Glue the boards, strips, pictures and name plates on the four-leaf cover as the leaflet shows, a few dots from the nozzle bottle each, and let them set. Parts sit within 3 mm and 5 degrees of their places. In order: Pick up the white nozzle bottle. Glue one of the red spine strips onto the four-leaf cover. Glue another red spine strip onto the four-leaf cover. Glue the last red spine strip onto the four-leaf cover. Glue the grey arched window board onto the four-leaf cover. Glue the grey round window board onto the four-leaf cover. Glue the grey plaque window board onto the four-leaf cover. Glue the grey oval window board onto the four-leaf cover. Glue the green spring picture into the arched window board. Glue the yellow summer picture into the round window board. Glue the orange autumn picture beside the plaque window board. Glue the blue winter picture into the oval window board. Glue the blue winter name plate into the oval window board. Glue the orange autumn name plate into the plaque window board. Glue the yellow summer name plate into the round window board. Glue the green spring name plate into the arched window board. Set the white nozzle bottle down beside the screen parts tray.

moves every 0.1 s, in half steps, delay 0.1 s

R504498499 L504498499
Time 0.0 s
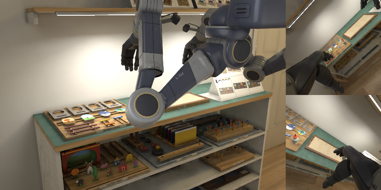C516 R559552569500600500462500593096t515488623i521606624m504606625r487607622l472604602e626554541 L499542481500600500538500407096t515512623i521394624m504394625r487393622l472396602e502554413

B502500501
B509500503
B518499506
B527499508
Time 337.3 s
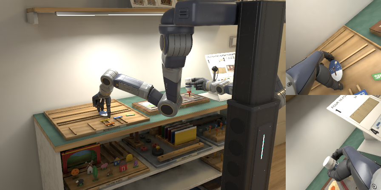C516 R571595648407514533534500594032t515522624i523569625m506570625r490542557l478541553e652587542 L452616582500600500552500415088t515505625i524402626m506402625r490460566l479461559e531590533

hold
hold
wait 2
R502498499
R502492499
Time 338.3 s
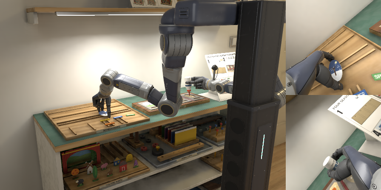C516 R570592650407514533533500594032t515522624i523569625m506570625r490542557l478541553e652588544 L452616582500600500552501415088t515505625i524402626m506402625r490460566l479461559e531590533

R494498529
R495504526
R497506520
R500510510
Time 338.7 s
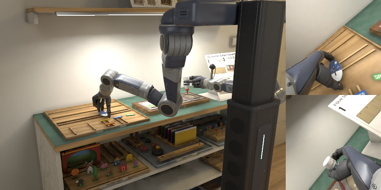C516 R569593657407514533533500594032t515522624i523569625m506570625r490542557l478541553e651589551 L452616582500600500552501415088t515505625i524402626m506402625r490460566l479461559e531590533

R501510502
hold
hold
hold
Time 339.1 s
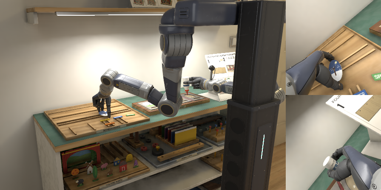C516 R569595657407514533533500594032t515522624i523569625m506570625r490542557l478541553e651589551 L452616582500600500552500415088t515505625i524402626m506402625r490460566l479461559e531590533

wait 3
R500492497 L502500499
R500484497
R502478499
R502474499
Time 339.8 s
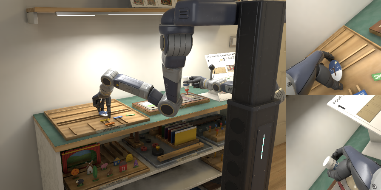C516 R569592657407514533533500594032t515522624i523569625m506570625r490542557l478541553e651589551 L452616582500600500552500415088t515505625i524402626m506402625r490460566l479461559e532590533

R500474497
R500478497
R500486497
R502494499
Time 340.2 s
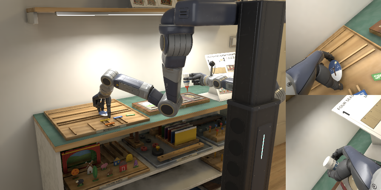C516 R569588657407514533533500594032t515522624i523569625m506570625r490542557l478541553e652589552 L452616582500600500552500415088t515505625i524402626m506402625r490460566l479461559e532590533

hold
hold
R511492492 Lt500497500i500503500m500504500
R524488485500502500500 Lt500496500m500505500
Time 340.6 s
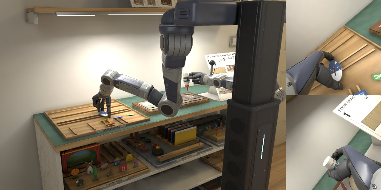C516 R569587657407514533533500594032t515522624i523569625m506570625r490542557l478541553e652589552 L452616582500600500552500415088t515505625i524402626m506402625r490460566l479461559e532590533

R541486475500506500500 L500500497i500503500m500505500
R558490467499508498500 Lt500497500i500503500m500505500
R564490462500508497500 Lt500497500i500503500m500505500
R566490461500508497500 Lt500497500i500503500m500505500
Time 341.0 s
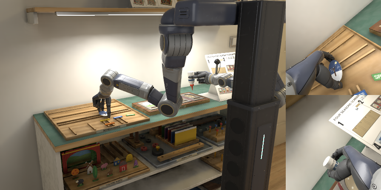C516 R580585652409515538538500592032t515522624i523569625m506570625r490542557l478541553e658584541 L452616582500600500552500415078t515500625i524406626m506408625r490460566l479461559e532590533

R569490462499508498500 Lt500502500i500503500m500499500
R569490462499508498500 Li500503500m500499500
R569492462498510497500 Lt500501500i500503500
R569492462499510498500 Lt500501500i500503500
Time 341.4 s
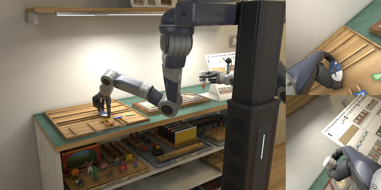C516 R593583645411517543543500590032t515522624i523569625m506570625r490542557l478541553e664577531 L452616582500600500552500415078t515502625i524409626m506408625r490460566l479461559e531590533

R569492462500508497500 Li500503500
R569494462500508497500 Lt500497501i500499500m500502500
R571494465499508498500e510442450 Lt500491501i500501500m500504500r500500497l500500498
R573496471499510498500
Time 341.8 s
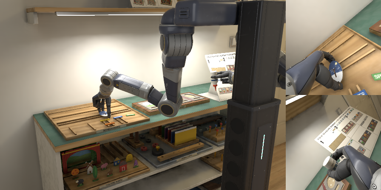C516 R608582637415519549550500587032t515522624i523569625m506570625r490542557l478541553e668564518 L452616582500600500552500415079t515503625i524411626m506408625r490460566l479461559e531590533

R574496485500510500500 Lt500494500i500503500r500500497l501500497
R574496500501512502500 L500498500i500504500m500503500r500500497
R574498512501512502500 L502494499r500500497l501499498
R575500517501512502500 L502490499t500494500i499504500m500504499l500500498
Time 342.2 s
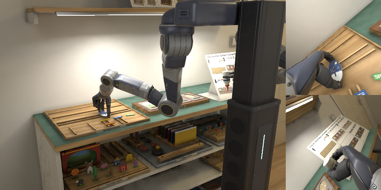C516 R625581634419520556557500582032t515522624i523569625m506570625r490542557l478541553e669555511 L452616582500600500552501415075t515500625i524410626m506409625r490460562l479461557e531590533

R575500517501512502500 L502486499i499504500r500500497l500500498
R577500517501514502500 L500482497t501493501m500504500l500500498
R575500517501514502500 L500478497
R572500516503512500500 L499474498t501492501r500499499l500499498
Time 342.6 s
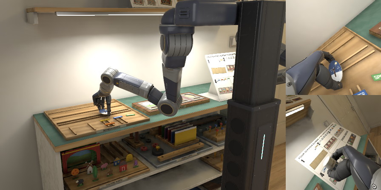C516 R644581639425518564565500576032t515522624i523569625m506570625r490542557l478541553e672552513 L452613582499600500552500415075t515501624i524411625m506410625r490460559l479460554e531589534

R565498514503512500500 L500476500
R557498513501512502500 L502482499
R544498509501510502500 L500486497r499499499
R531498505 L498490497
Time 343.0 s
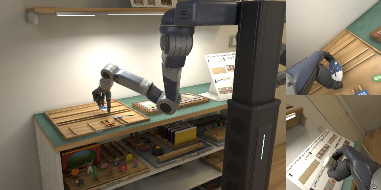C516 R658581642431517570571500570032t515522624i523569625m506570625r490542557l478541553e674552514 L453609582499600500552500415075t515500625i524411625m506410625r490459558l479459552e530588536

R516498501500502500500 L499494498
R504500499500502500500 L500498497
hold
hold
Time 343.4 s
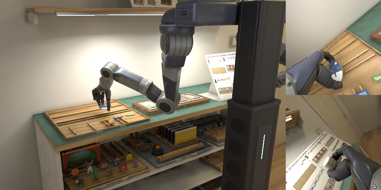C516 R661582643432517571572500569032t515522624i523569625m506570625r490542557l478541553e674553515 L452608582499600500552500415075t515500625i524411625m506410625r490458557l479459552e530588537

hold
hold
L516496508t499493500r500499500
L534494519500498500500e522500496
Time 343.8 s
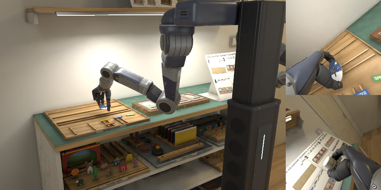C516 R661582643432517572573500569032t515522624i523569625m506570625r490542557l478541553e674553515 L454607583500600500552500415075t515500624i524411625m506410625r490458557l479459552e530588536

R500498497 L553492531
L569492539499498498500
L578492544
L579492546
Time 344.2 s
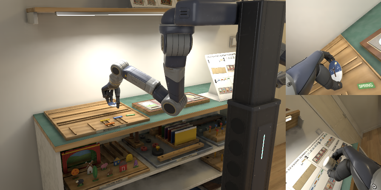C516 R661582643432517572573500569032t515522624i523569625m506570625r490542557l478541553e674552515 L466606590500600500553500416075t514500624i524411625m506410625r490458558l479459552e536589534

L581496545
L581498545
L582498546
L582500546e527498493
